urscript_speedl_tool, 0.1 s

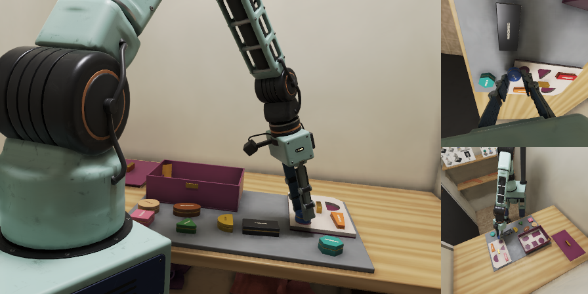R 207 322 819, 32 94 9, -29 0 96, 34. Camera 397, 2 24 97, 100 -7 0

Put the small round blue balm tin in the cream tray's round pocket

speedl(in_tool([-0.047, 0.065, 0.016, -0.08, 0.00, -0.17]), a=5)
rq_move(211)
